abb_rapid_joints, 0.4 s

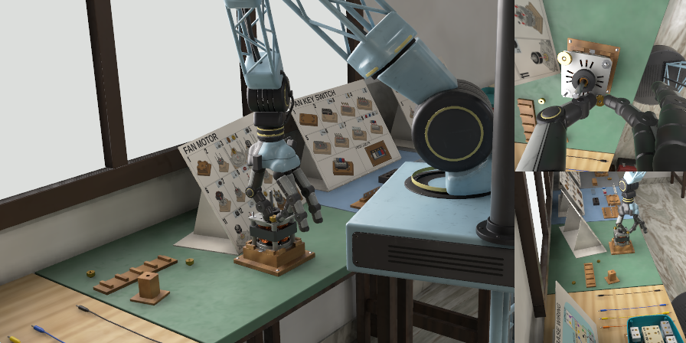R joints -12 41 -47 128 58 35 111, 505 -230 936, 1 0 -100, -99 16 -1, 10, tips 0 -18 175, 30 96 176, 0 15 176, -30 96 175. Torso joints 579. Base. Camera -185 1257 1524, 42 -86 -29, -90 -42 -6
MoveAbsJ [-12.1,41.2,-47.2,128.0,57.5,35.2,110.6], vmax, fine, tool0;
g_MoveTo 9.6;
Set_thumb [0.0,-17.7,174.7];
Set_index [30.3,96.1,175.6];
Set_middle [0.0,15.2,176.4];
Set_ring [-30.3,96.5,175.1];
Set_torso [579.3];
Set_base [0.0,0.0,0.0];

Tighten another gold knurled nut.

MoveAbsJ [-12.1,41.4,-47.1,128.0,57.5,35.4,110.8], vmax, fine, tool0;
g_MoveTo 22.9;
Set_thumb [0.0,-25.2,175.2];
Set_index [30.3,111.1,167.2];
Set_middle [0.0,22.4,177.1];
Set_ring [-30.3,111.2,167.3];
Set_base [0.1,0.0,0.0];
